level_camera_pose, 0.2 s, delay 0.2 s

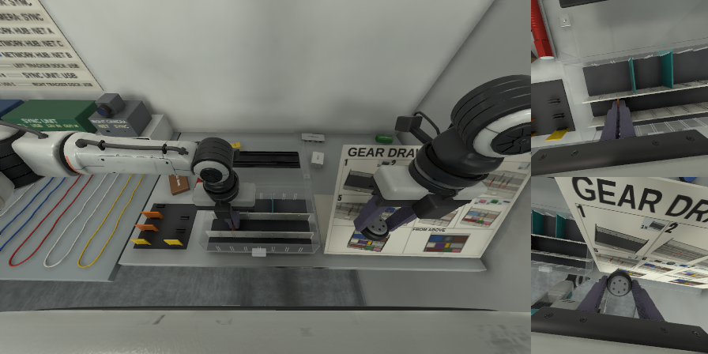R 234 360 154, 0 100 0, 100 0 0, 56. L -88 478 208, 0 100 0, 100 0 -2, 3. Base. Head 0 52. Camera 516, 0 79 62, 100 0 0
R559590288500600500600500500056 L478620302500600500600500498003 B500500500 E500500

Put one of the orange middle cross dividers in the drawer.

R559590288500600500600500500049 L478620302500600500600500498013 E501500
